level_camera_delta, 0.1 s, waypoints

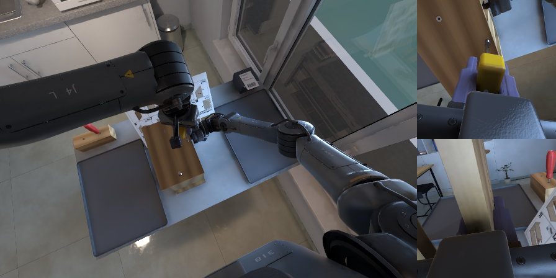R -149 744 258, -92 -1 -38, -38 0 92, 20. L -77 521 214, 0 100 0, 99 0 -15, 26. Base. Camera 964, 0 94 33, 100 0 0

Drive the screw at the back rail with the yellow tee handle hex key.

R500500500500499499480 L500500500500501500474 B501500500
